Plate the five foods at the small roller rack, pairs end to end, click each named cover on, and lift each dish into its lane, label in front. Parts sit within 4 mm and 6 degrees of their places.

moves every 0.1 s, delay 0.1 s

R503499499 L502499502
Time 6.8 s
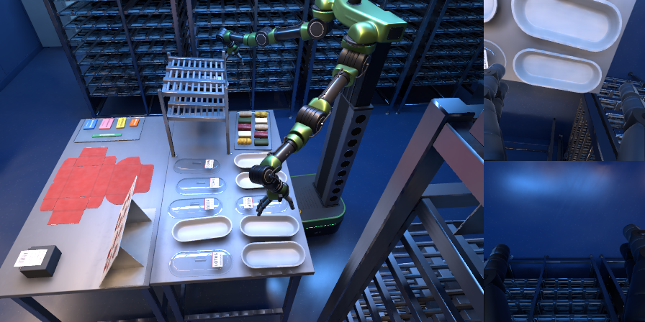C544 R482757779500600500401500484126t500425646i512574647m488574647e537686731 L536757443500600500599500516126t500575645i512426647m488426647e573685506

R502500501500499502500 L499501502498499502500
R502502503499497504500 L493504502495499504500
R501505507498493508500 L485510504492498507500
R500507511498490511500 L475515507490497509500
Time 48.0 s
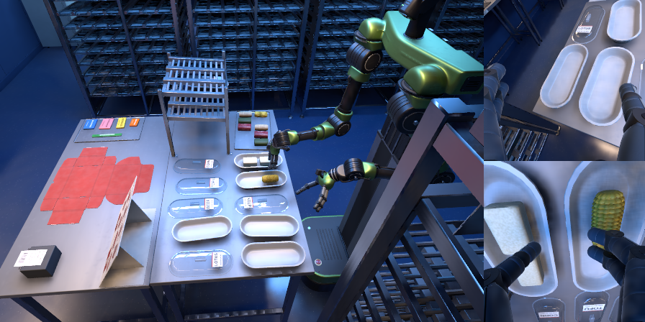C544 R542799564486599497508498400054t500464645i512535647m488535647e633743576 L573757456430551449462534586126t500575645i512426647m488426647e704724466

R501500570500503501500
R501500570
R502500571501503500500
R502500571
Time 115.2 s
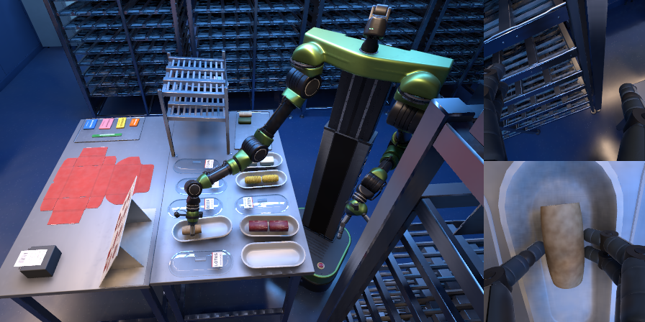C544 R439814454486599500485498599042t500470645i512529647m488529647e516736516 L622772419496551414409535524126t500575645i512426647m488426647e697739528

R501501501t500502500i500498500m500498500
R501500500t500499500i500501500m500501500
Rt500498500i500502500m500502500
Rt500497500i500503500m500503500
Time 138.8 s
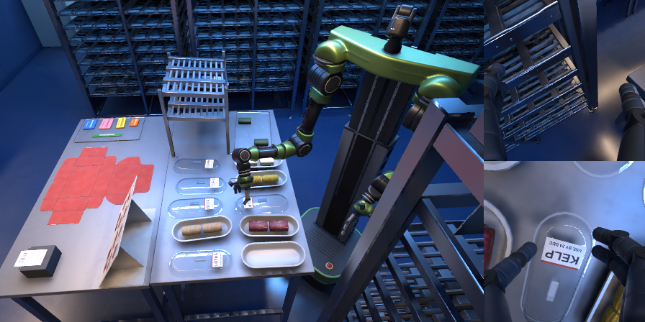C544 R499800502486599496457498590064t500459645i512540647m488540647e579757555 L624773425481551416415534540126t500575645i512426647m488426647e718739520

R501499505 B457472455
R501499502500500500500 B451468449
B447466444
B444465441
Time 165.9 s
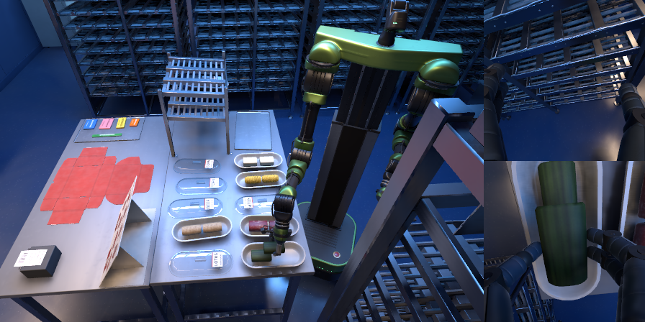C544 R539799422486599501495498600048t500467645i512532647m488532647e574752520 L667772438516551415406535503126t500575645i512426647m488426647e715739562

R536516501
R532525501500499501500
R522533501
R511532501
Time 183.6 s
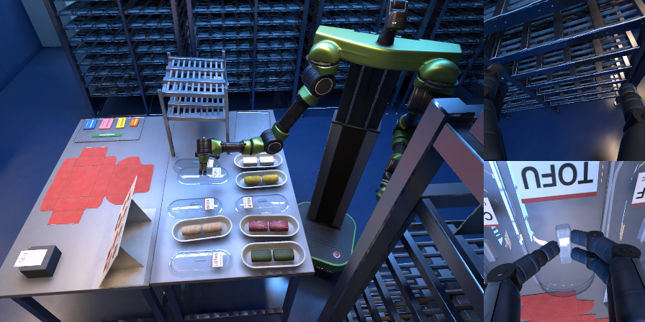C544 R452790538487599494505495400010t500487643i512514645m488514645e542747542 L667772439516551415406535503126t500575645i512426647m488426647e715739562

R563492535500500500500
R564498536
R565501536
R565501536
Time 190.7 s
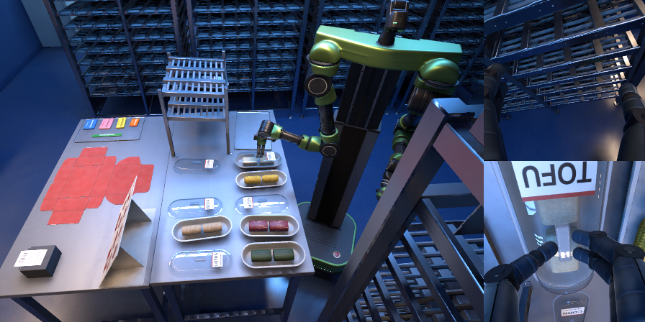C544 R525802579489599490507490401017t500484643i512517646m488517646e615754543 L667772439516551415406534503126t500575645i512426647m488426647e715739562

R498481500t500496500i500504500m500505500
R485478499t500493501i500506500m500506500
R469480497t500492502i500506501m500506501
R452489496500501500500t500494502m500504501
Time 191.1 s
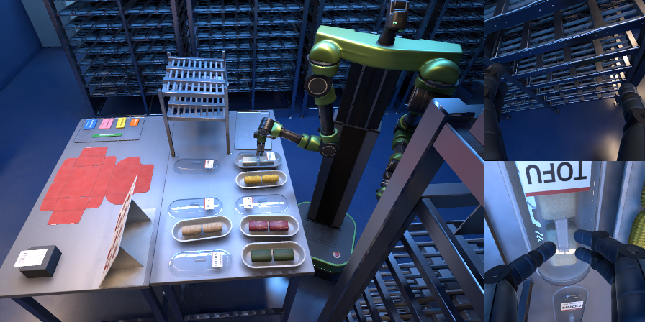C544 R522795579489599490507491401027t500478644i512522646m488522646e611755545 L667772439516551415406534503126t500575645i512426647m488426647e715739562

R440497495
R432503494501502500500t500498501i500501500
R430505493501502501500i500501500m500501500
R430506493501502501500
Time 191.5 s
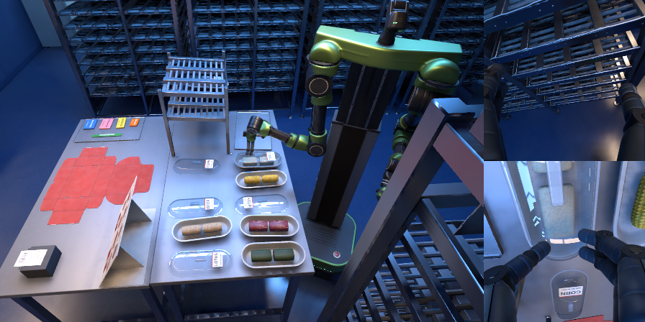C544 R504795577489599491506491401032t500475645i512524647m488524647e591759551 L667772439516551415406534503126t500575645i512426647m488426647e715739562

R430506493501502501500t500499500
R430506493501502501500
R430505493501502501500
R430505494501502501500
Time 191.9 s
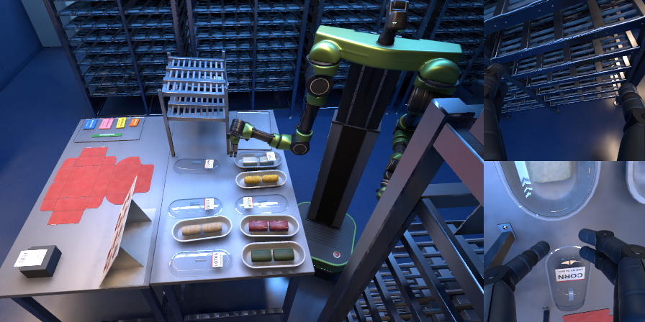C544 R478798575488599492503492400034t500474645i512525647m488525647e570757553 L667772439516551415406534503126t500575645i512426647m488426647e715739562

R430505494501502501500
R430504495501502501500
R431504496501502501500
R433503497501502501500
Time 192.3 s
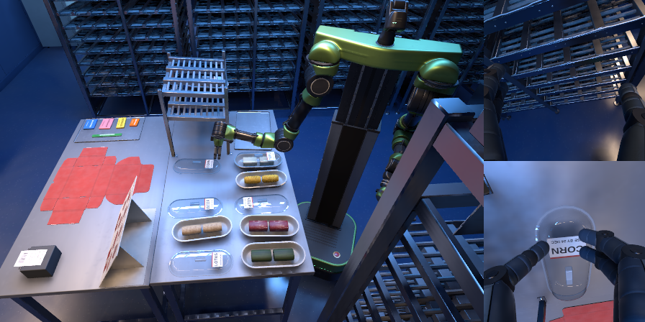C544 R458800574488599493501493400034t500474645i512525647m488525647e548751554 L667772439516551415406535503126t500575645i512426647m488426647e715739562

R438503498501502501500
R450501499
R463500500501501501500
R479499500
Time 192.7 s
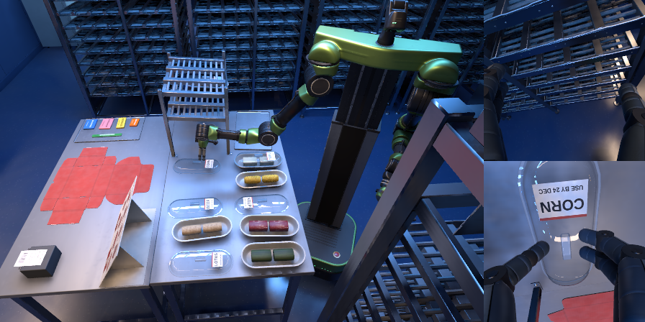C544 R438801573488599495500494400034t500474645i512525647m488525647e530740554 L667772439516550415406535503126t500575645i512426647m488426647e715739562

hold
R498499500
hold
hold
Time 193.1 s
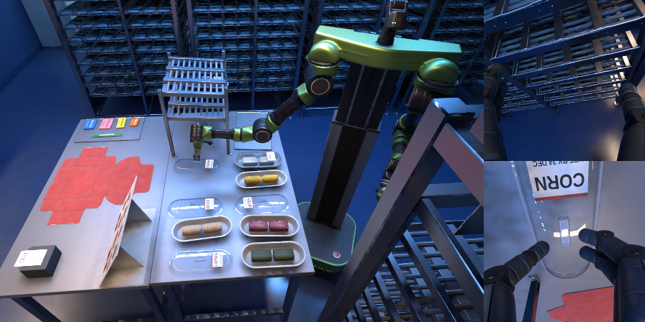C544 R434801573487599495499495400034t500474645i512525647m488525647e527738554 L667772439516551415406535503126t500575645i512426647m488426647e715739562

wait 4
R502498500
hold
hold
hold
R498505500
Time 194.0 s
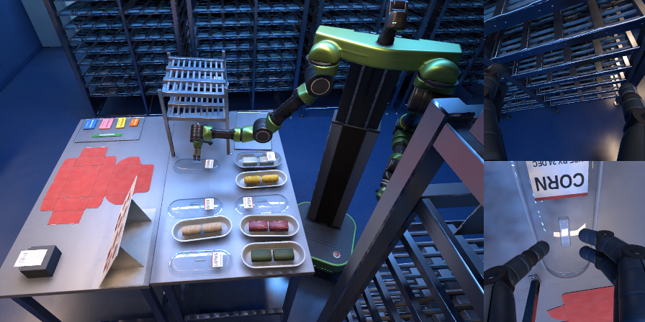C544 R434801573487599495499495400034t500474645i512525647m488525647e527738554 L667772439516551415406535503126t500575645i512426647m488426647e715739562

R495511499
R493520499
R494525499
R497525499
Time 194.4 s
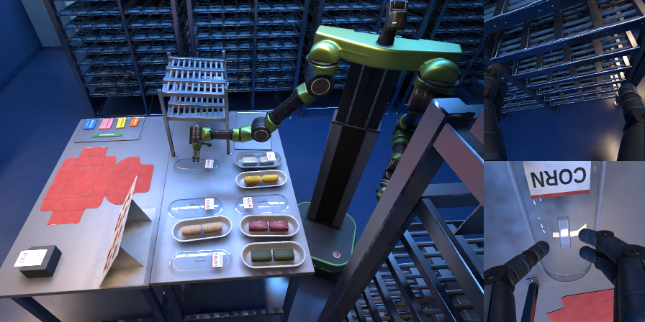C544 R432808573487599495499495400034t500474645i512525647m488525647e524736554 L667772439516551415406535503126t500575645i512426647m488426647e715739562

R499521499
hold
R501506500
hold
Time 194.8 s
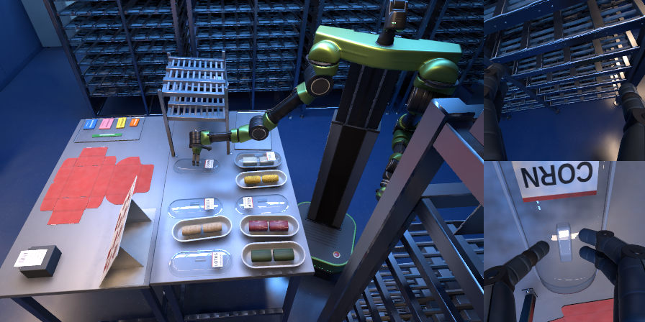C544 R432812573487599495499495400034t500474645i512525647m488525647e522734554 L667772439516551415406535503126t500575645i512426647m488426647e715739562

Rt500504500i500496500m500496500
Rt500511500i500488500m500488500
Rt500511500i500488500m500488500
Ri500493500m500492500
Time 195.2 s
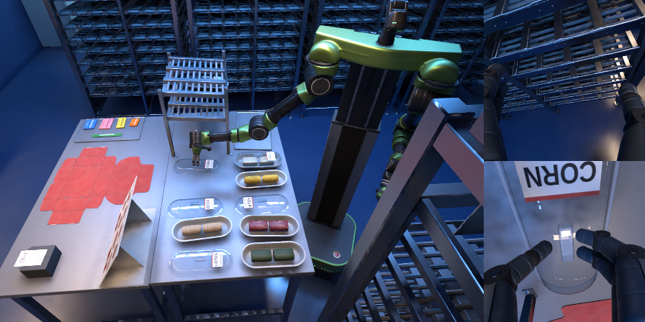C544 R432812573487599495499495400018t500482645i512517647m488517647e522734554 L667772439516551415406535503126t500575645i512426647m488426647e715739562

Rt500507497i500495497m500494497
Rt500517491i500487493m500487493
Rt500525484i500480489m500480489
Rt500524485i500480490m500480490
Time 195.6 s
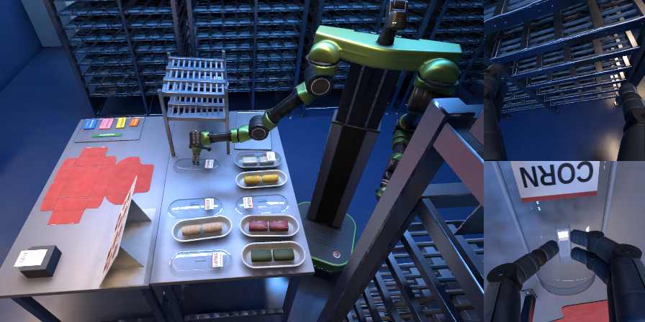C544 R432812573487599495499495400010t500486643i512514645m488514645e522734554 L667772439516551415406535503126t500575645i512426647m488426647e715739562

Rt500524486i500480490m500480490
Rt500525487i500478491m500478490
Ri500478490
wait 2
R501492500
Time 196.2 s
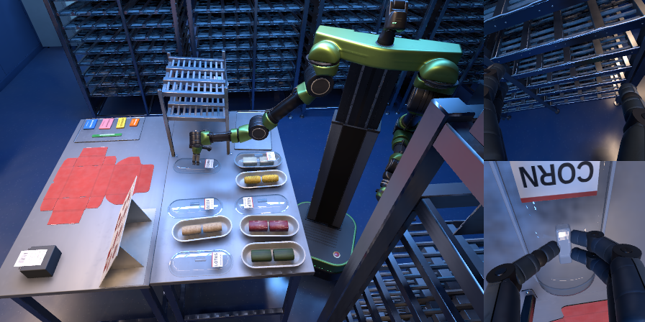C544 R432812573487599495499495400010t500487643i512513645m488513645e522734554 L667772439516551415406535503126t500575645i512426647m488426647e715739562

R501483500
R501469500
R502458500500500501500
R502451500
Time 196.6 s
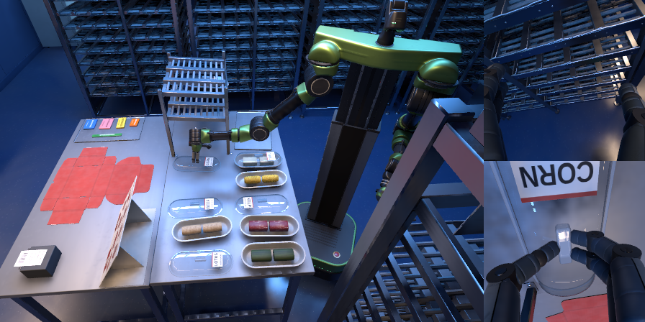C544 R431805573487599495499495400010t500487643i512513645m488513645e524736554 L667772439516551415406535503126t500575645i512426647m488426647e715739562

R502451500
R501458500
R501469500
R501481500
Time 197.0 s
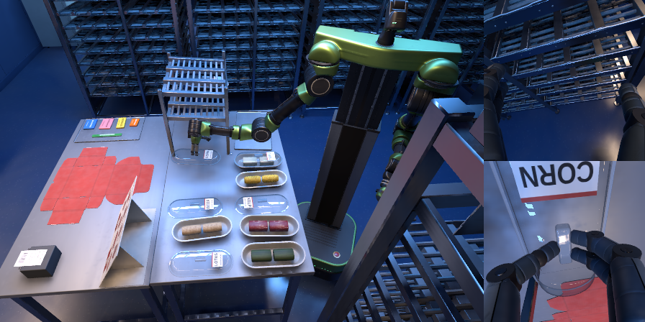C544 R432791573486599495499495400010t500487643i512513645m488513645e526737554 L667772439516551415406535503126t500575645i512426647m488426647e715739562

hold
hold
hold
hold
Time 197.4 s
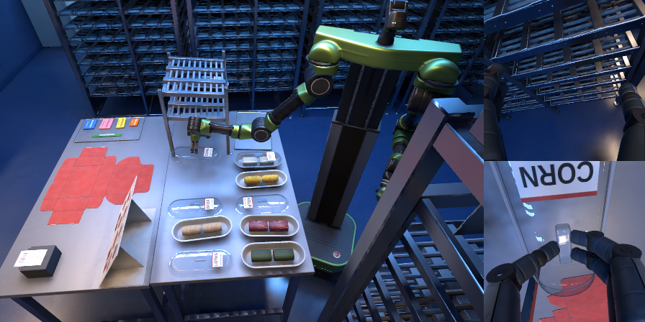C544 R432789573486599495499495400010t500487643i512513645m488513645e525737554 L667772439516551415406535503126t500575645i512426647m488426647e715739562

hold
B500507502
B500519506
B500533510
B500544514
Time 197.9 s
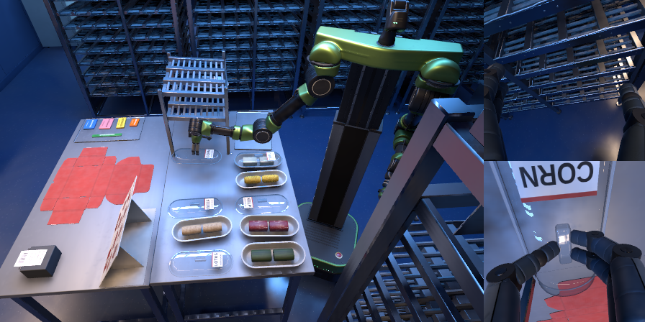C544 R439790565487599495501495400010t500487643i512513645m488513645e533737550 L677772436518550415406535501126t500575645i512426647m488426647e721739561

B500553517
B500559519
B500562520
B500562520
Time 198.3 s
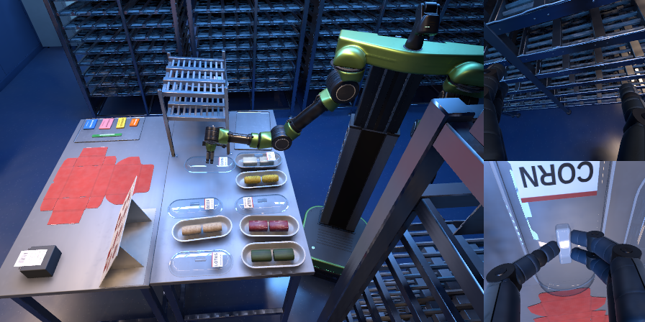C544 R464788543487599494507495400010t500487643i512514645m488513645e556737534 L710772428523551417406534496126t500575645i512426647m488426647e744739556

B500558519
B500551516
B500542513
Rt500524487m500477489 B500530510
